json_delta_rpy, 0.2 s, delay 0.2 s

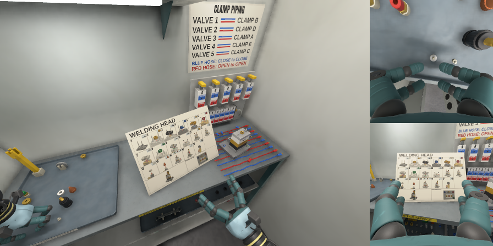R 356 -64 1012, 76 64 7, 64 -77 0, 112, tips 19 -66 131, 19 66 131, -19 66 131, -19 -66 131. L 178 562 889, 0 0 -100, 64 -77 0, 23, tips 19 20 109, 19 -19 109, -19 -20 109, -19 20 109. Base. Camera 135 15 1470, 77 12 -62, 16 -99 0

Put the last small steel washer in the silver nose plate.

{"left": {"position": {"x": -0.1, "y": -0.4, "z": -0.2}}}
